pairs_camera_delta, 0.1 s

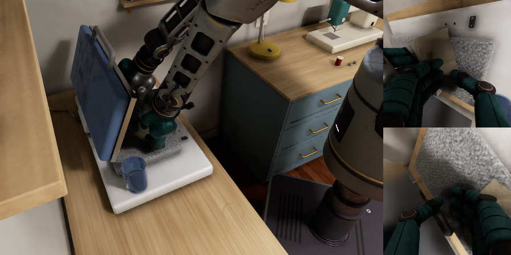R -304 -104 1157, -56 50 66, 79 55 26, 19, tips 0 -25 231, 37 23 234, 0 23 235, -37 23 235. L -162 12 1031, -35 33 88, 36 91 -20, 20, tips 0 25 232, 37 -23 235, 0 -23 234, -37 -23 234. Camera 1625, -1 -72 -69

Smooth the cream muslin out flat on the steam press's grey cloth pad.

R: position x=+0 y=+0 z=+2 rotation rx=+0.5 ry=-0.2 rz=+0.3 grip=+1 thumb thumb_x=+0 thumb_y=+0 thumb_z=+0 index index_x=+0 index_y=+1 index_z=+0 middle middle_x=+0 middle_y=+0 middle_z=+0 ring ring_x=+0 ring_y=+1 ring_z=+0 | L: position x=+0 y=+2 z=+3 rotation rx=+0.1 ry=+0.0 rz=+0.0 grip=+6 thumb thumb_x=+0 thumb_y=+6 thumb_z=+1 index index_x=+0 index_y=+0 index_z=+0 middle middle_x=+0 middle_y=+0 middle_z=+0 ring ring_x=+0 ring_y=+0 ring_z=+0
